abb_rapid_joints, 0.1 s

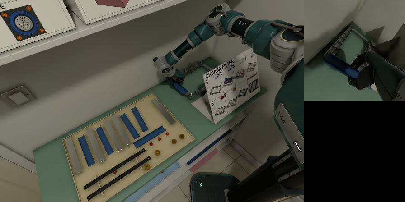R joints 67 74 -107 83 -107 84 -19, 332 -538 936, 0 0 -100, -81 -59 0, 30, tips 15 25 124, 23 69 125, 6 70 125, -10 43 56, -22 42 51. Torso joints 891. Base. Camera 399 218 1649, 8 -65 -76, -100 -5 -7
MoveAbsJ [66.9,73.7,-107.5,82.8,-107.3,84.3,-18.6], vmax, fine, tool0;
g_MoveTo 29.8;
Set_thumb [14.6,24.6,124.0];
Set_index [23.4,69.1,125.3];
Set_middle [6.1,69.6,125.0];
Set_ring [-10.3,43.2,56.0];
Set_little [-22.0,41.6,50.7];
Set_torso [890.7];
Set_base [0.0,0.0,0.0];

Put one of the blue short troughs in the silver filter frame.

MoveAbsJ [65.8,76.8,-107.8,83.5,-108.1,82.4,-20.2], vmax, fine, tool0;
g_MoveTo 15.0;
Set_thumb [16.0,34.0,121.6];
Set_index [22.8,63.2,124.1];
Set_middle [5.6,64.8,123.0];
Set_ring [-10.4,43.5,55.9];
Set_little [-21.6,41.6,50.7];
